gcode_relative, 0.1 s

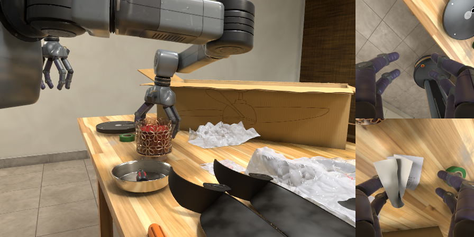R 584 -168 46, -1 15 -99, -3 99 15, 102, tips 22 -61 176, 22 60 176, -22 60 176, -22 -63 176. L 560 290 210, 0 0 -100, 0 -100 0, 69, tips 22 44 176, 22 -44 176, -22 -44 176, -22 44 176. Camera -379 -660 296, 91 38 -18, 39 -92 0

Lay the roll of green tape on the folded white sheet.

T1 G91 G1 X0.3 Y-2.5 Z7.1 A-1.7 B-0.5 C0.0 S110.8
T1 M100 (thumb) -0.1 -2.8 0.0
T1 M100 (index) 0.0 3.1 -0.2
T1 M100 (middle) 0.0 2.8 0.4
T1 M100 (ring) 0.0 -3.4 -0.1
T2 G91 G1 X0.0 Y0.0 Z0.0 A0.0 B0.0 C0.0 S69.6
